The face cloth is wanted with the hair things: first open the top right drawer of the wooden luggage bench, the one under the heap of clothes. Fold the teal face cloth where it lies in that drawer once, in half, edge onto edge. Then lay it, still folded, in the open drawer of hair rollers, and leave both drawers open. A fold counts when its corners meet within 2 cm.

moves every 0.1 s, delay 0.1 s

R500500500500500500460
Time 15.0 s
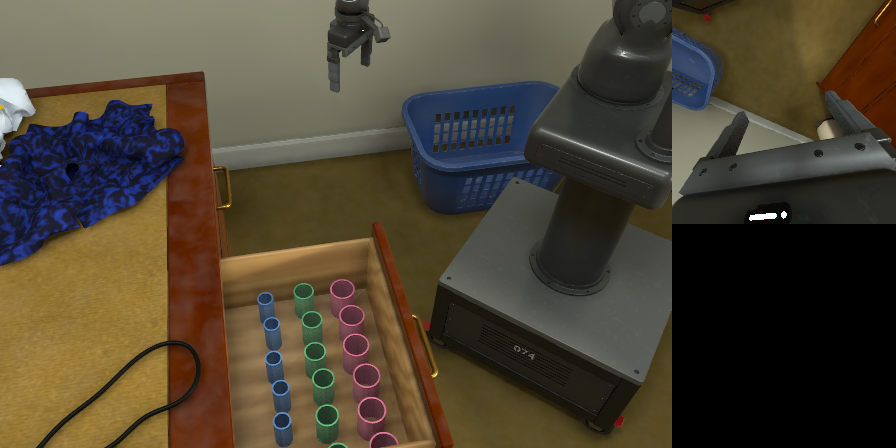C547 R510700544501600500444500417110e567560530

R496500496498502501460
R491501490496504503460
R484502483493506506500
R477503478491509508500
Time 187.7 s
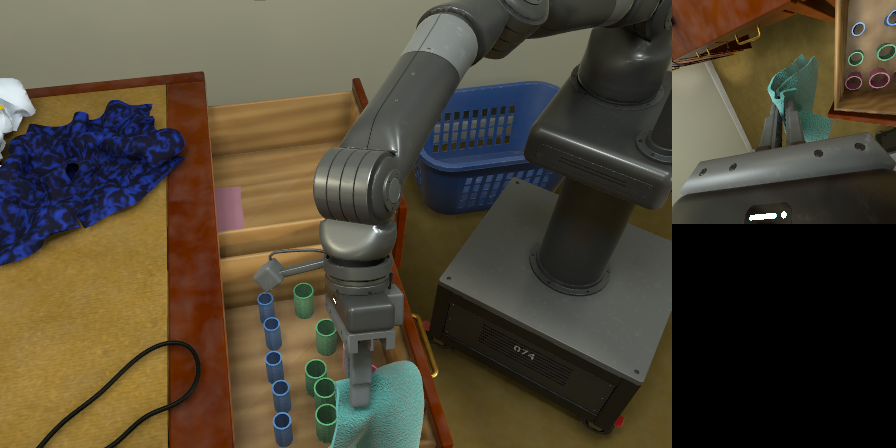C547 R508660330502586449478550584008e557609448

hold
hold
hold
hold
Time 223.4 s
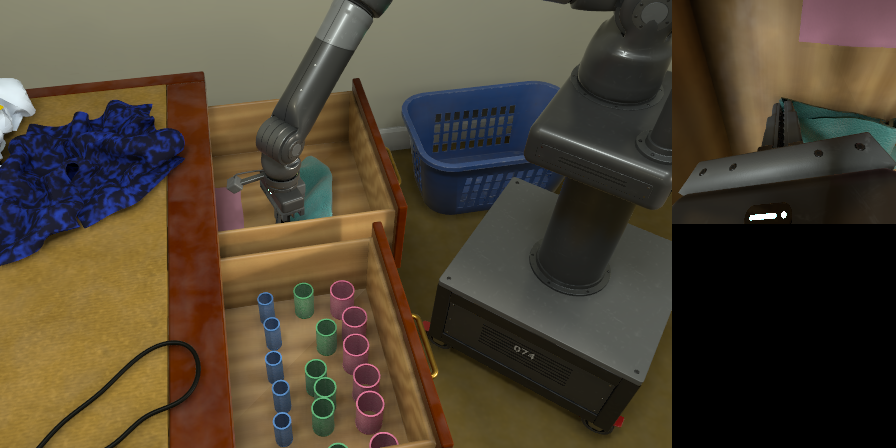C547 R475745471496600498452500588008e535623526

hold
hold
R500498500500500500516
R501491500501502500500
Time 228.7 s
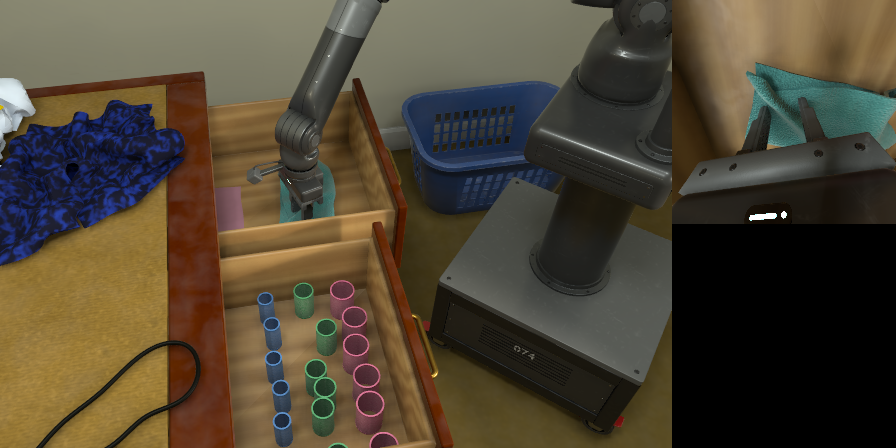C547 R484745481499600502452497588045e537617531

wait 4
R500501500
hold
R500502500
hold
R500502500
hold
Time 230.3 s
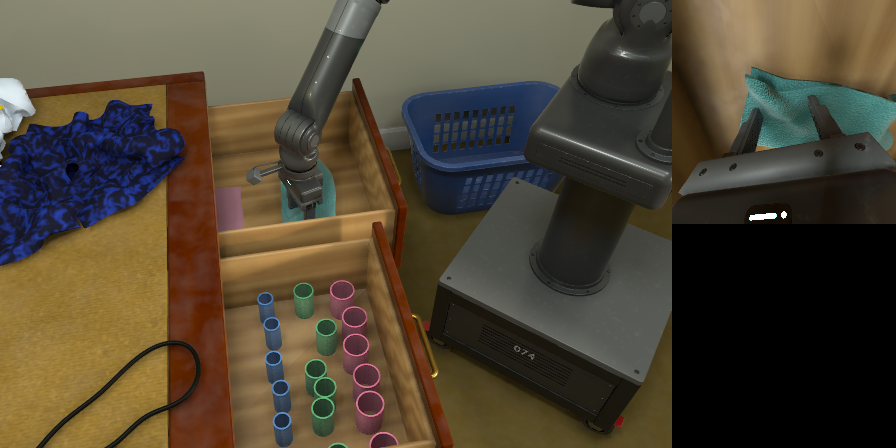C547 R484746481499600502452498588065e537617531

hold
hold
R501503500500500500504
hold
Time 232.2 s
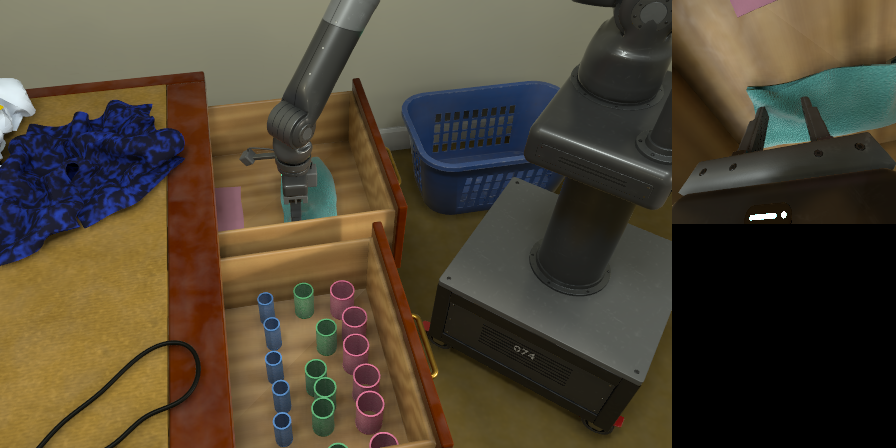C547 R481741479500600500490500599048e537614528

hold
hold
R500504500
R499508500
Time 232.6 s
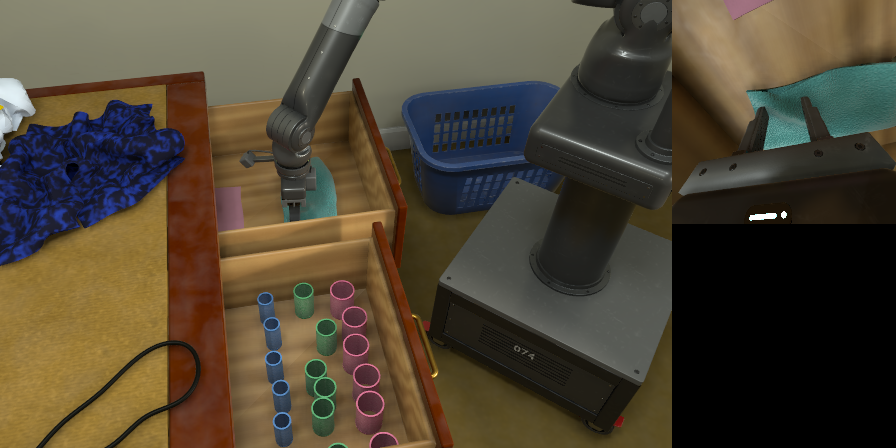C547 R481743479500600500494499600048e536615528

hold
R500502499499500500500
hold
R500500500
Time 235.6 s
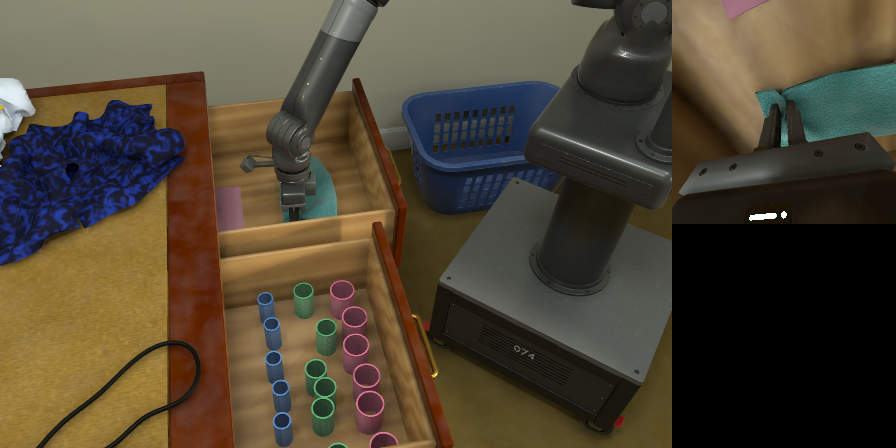C547 R481746478500600500494500600011e536617527

hold
R501503501
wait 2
R501490499
R501478498500501499500
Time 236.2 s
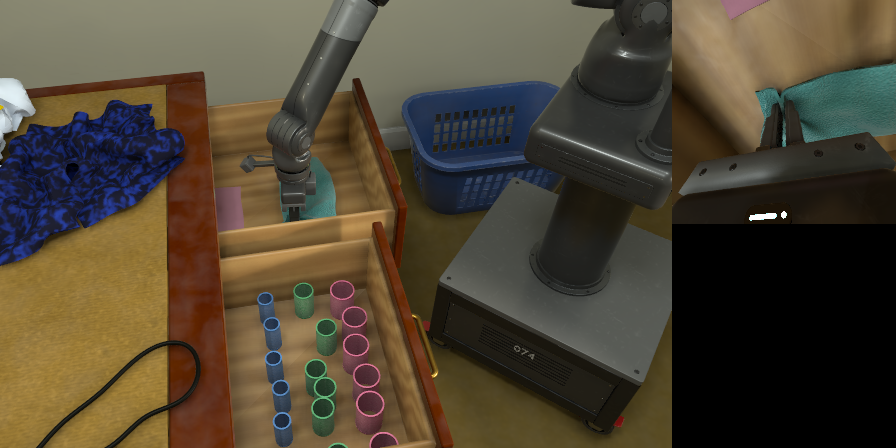C547 R481746479499600500493500600007e536617527

R501465497
R501457496500501499500
R501452492
R502454488501501500490
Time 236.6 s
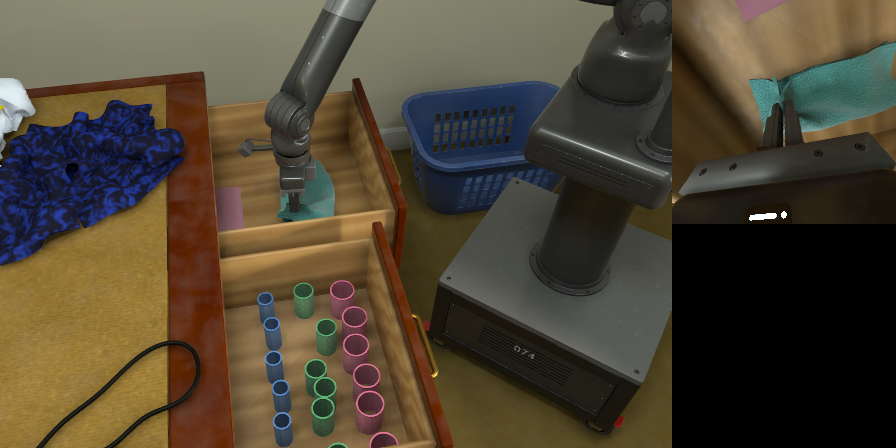C547 R481732477500600500495500600006e538608529

R504456482501502500500
R505458478502502500500
R506460475502501499500
R506461473502501499500
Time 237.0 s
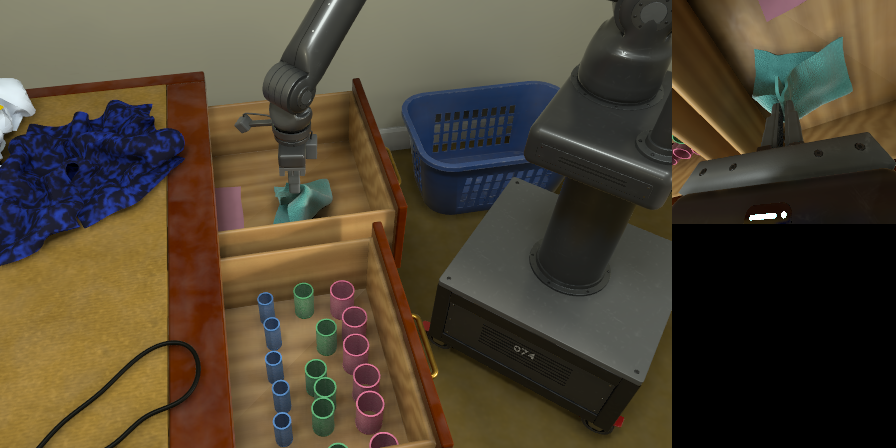C547 R483713470500600501497499600005e542595526

R505463472502502500500
R506465469502501500500
R507470465502501500500
R508475461503502499500
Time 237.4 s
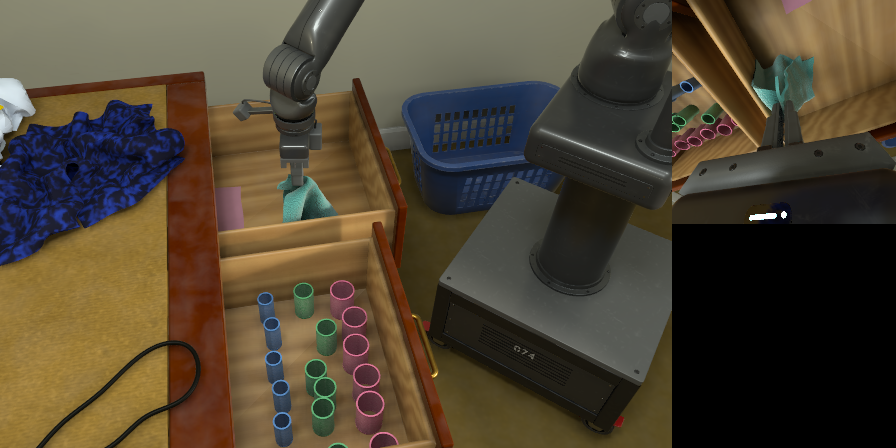C547 R485699460500600504498496600005e545586518

R509483457
R509490455502502499500
R509496455503502498500e496511467
R509500454503502498500e495515466
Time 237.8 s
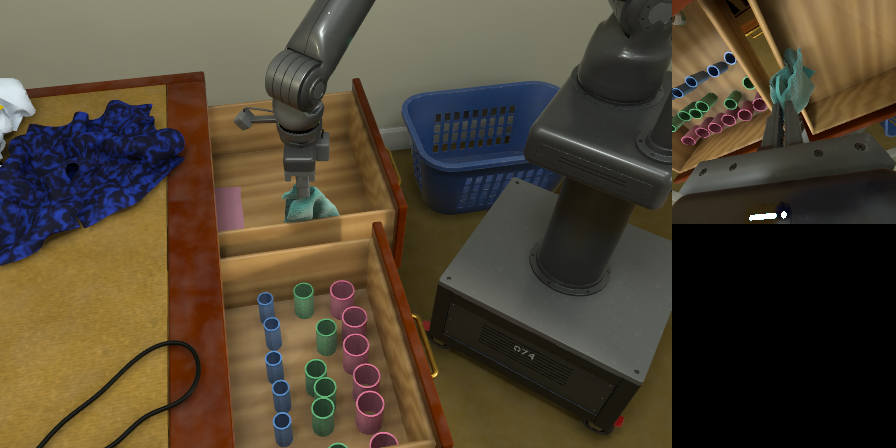C547 R489690443502600507500493600005e546585505

R508505458
R508509462502501499500
R507514466502501499500
R506516467
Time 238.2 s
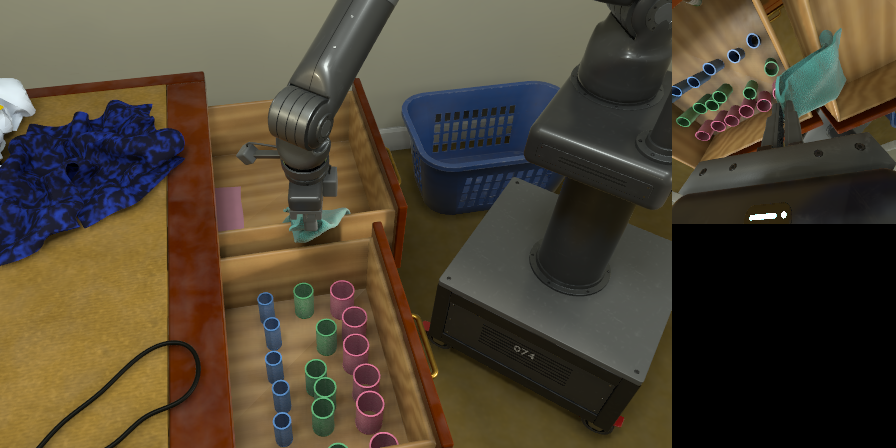C547 R492691425504599510502490599005e544592491

R505519470501500500500
R505520472502500499500
R505518476
R504514481
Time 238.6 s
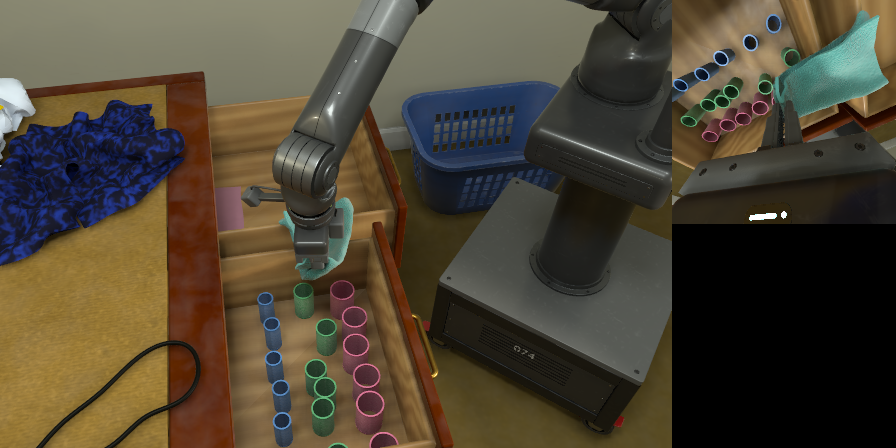C547 R496699409506599513502487599005e543601479

R502508489
hold
hold
R500499500501500500500
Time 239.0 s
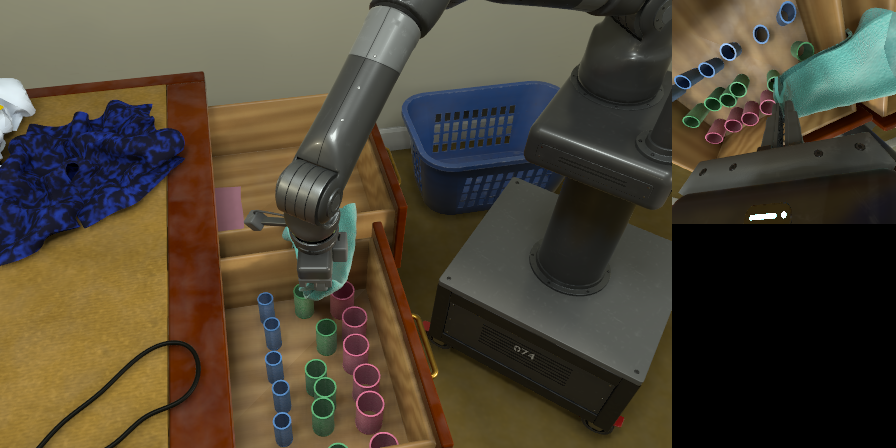C547 R497703404506599513502486599005e544605474

hold
R500500500
hold
hold
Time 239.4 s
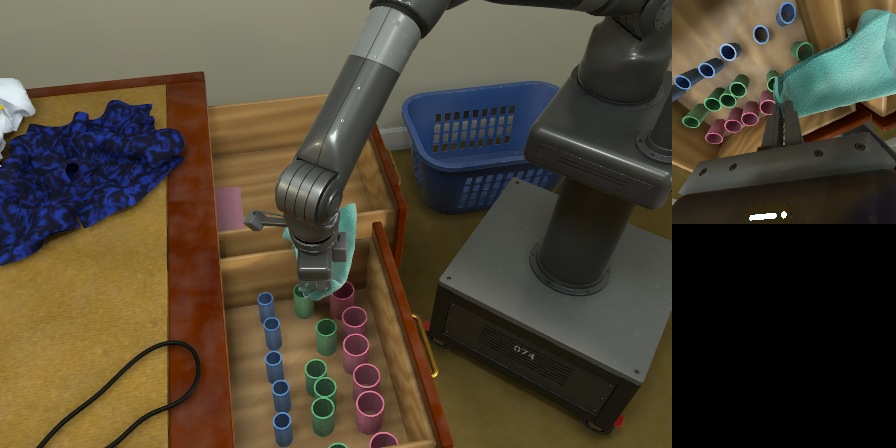C547 R497703404506599514502486599005e544605474

hold
hold
hold
R500500500496500495500
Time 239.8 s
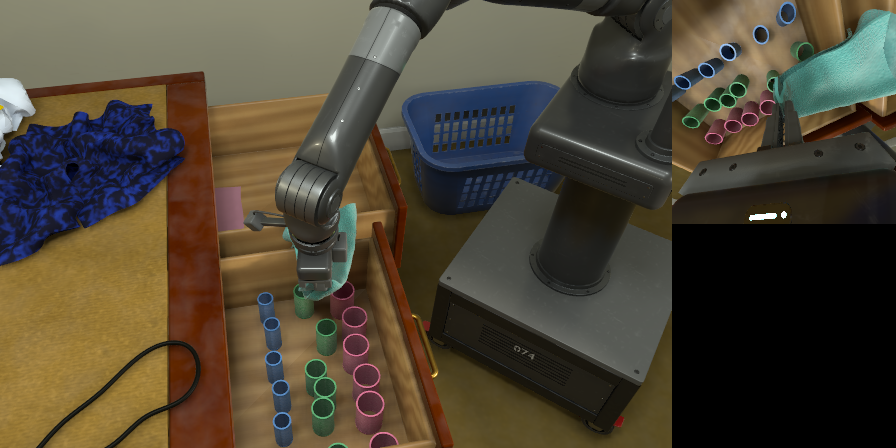C547 R497703404506599514502486599005e544605474

R500500500492499491500
R500500501490498488500
R501499500489497486500
R500499501488497485500
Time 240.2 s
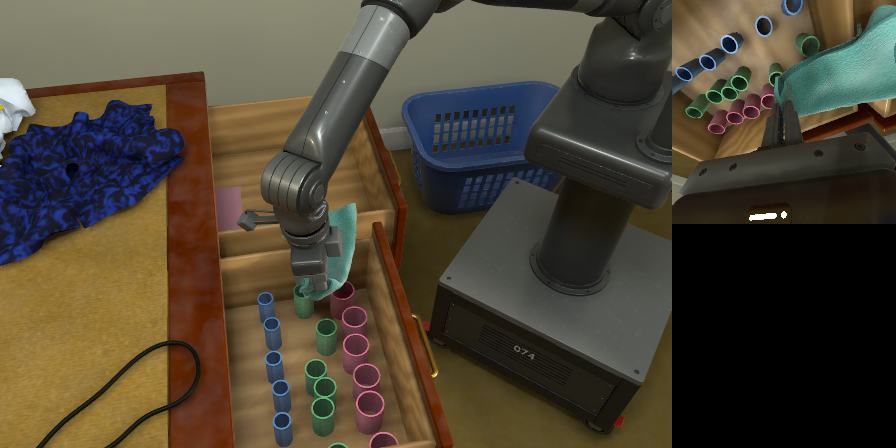C547 R497703404517598505499495600005e541609478

R500499501488497486500
R500499501489498488500
R500498500491499490500
R500499500494499494500
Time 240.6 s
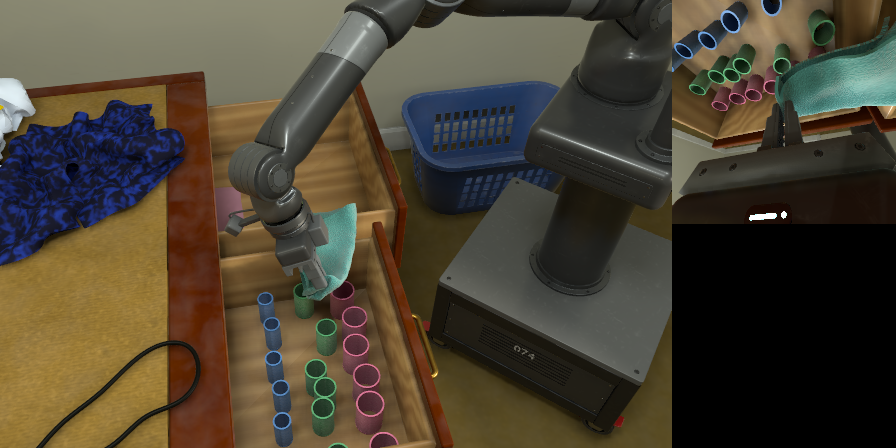C547 R497703404536593490496512599005e538618483

R500500500
hold
hold
hold
R500489504500501503500
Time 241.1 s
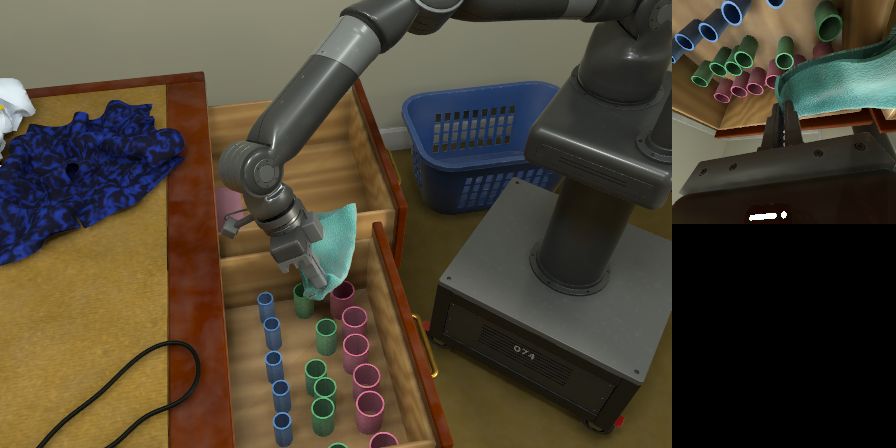C547 R497703404541590486496517598005e537621484

R499478509501501506500
R497466514503501509500
R497460517504502511500
R496456522504502512500e511452524
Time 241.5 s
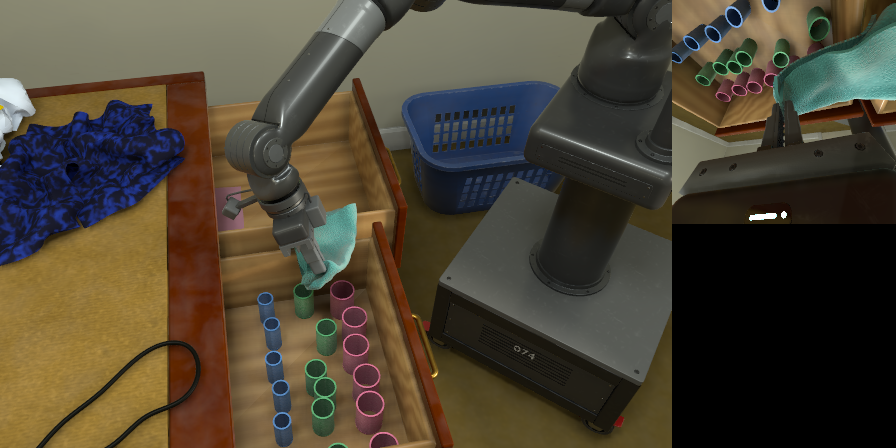C547 R496695408534593488496514599005e538611489

R496459526504502512500e513455525
R495464531504502510500
R494468536503501508500
R492475541503501506500
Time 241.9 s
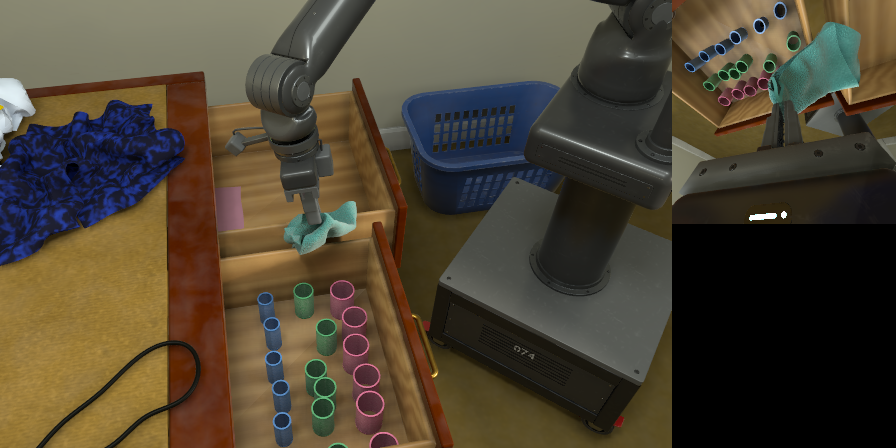C547 R494677418516598492497508600005e543591500

R492481544503501505500
R492485546503501504500
R491486547502501504500
R491487546502501504500
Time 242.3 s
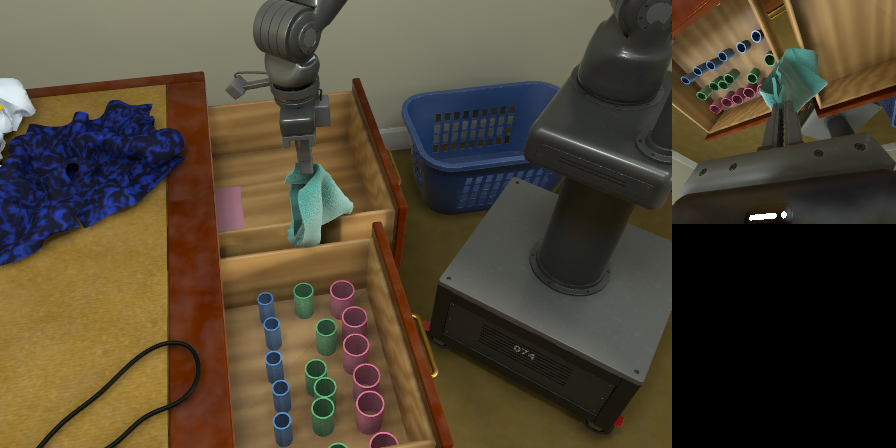C547 R491669434509599495498505600005e549579512

R491488547502500504500
R492490547503500503500
R491493548503501503500
R491498548503501502500
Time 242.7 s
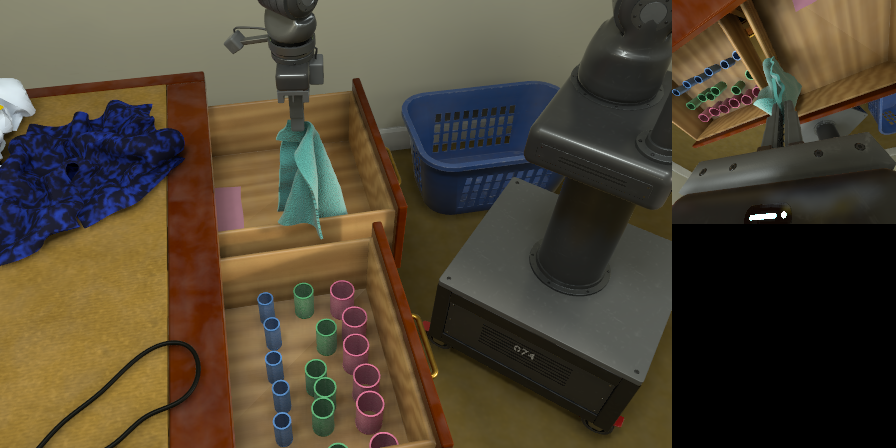C547 R486664457502600498498502600005e554572524

R491501549503500501500
R492504548503500500500
R492506548503500500500
R492508548503500500500
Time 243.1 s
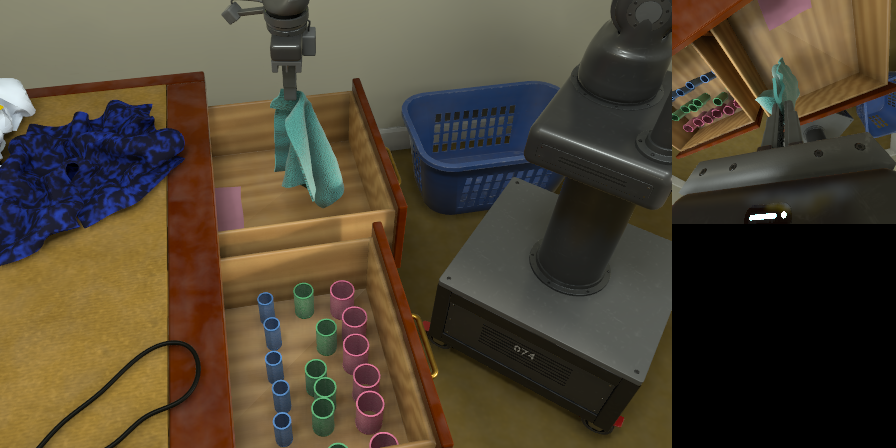C547 R482664477500600501499499600005e558570533

R492509548503500500500e503506522
R492509547503500500500
R492509545
R493506536502500500500
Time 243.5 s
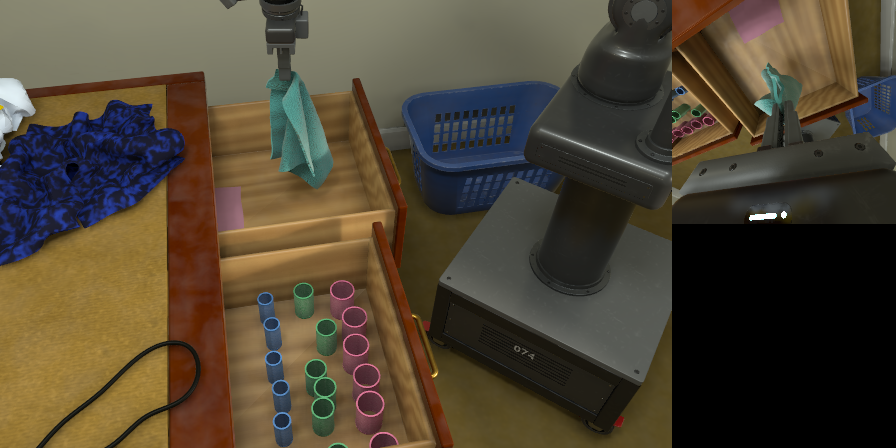C547 R479667495500600504499496600005e560573542

R495504527502501500500
R498502513
R500501505
hold
